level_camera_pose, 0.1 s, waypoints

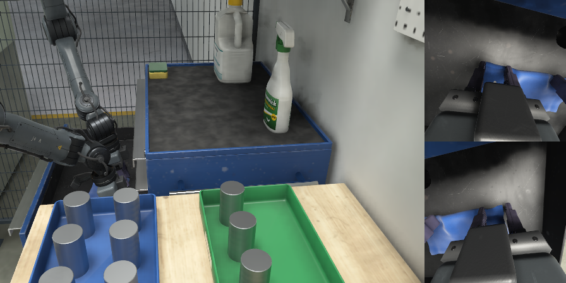R -253 743 908, 26 96 4, 16 0 -99, 45. L -278 743 1081, 26 96 4, 15 0 -99, 45. Camera 1430, 1 48 88, 100 -2 0
R437686477526596504516500401045 L430686520526596504515500401045

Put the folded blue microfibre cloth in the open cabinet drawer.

R437686476526597504516500401046 L430686522526597505515501401047
